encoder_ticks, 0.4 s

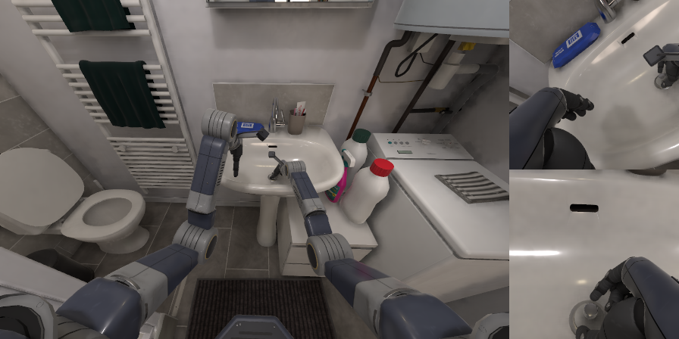R joints -8 50 -2 40 2 -43 43, 746 -77 201, 21 45 -87, 91 -41 1, 21, tips 15 22 124, 15 72 125, 7 43 73, -10 41 63, -22 40 56. L joints -13 55 -5 86 -6 -105 14, 587 79 410, 0 0 -100, -100 0 0, 96, tips 15 12 123, 21 -106 124, 4 -106 125, -13 -107 122, -28 -104 102. Torso joints 499. Camera 118 2 810, 73 2 -68, 3 -100 0
1961,2616,2026,2505,2068,1554,2537,21,15,22,124,15,72,125,7,43,73,-10,41,63,-22,40,56,1902,2673,1985,3029,1978,851,2206,96,15,12,123,21,-106,124,4,-106,125,-13,-107,122,-28,-104,102,499

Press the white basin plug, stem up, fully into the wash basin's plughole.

1989,2611,2008,2650,2090,1416,2527,32,15,13,124,15,79,125,7,44,74,-10,40,65,-22,40,59,1902,2673,1985,3029,1978,850,2206,96,15,12,123,21,-106,124,4,-106,125,-13,-107,122,-28,-104,102,498
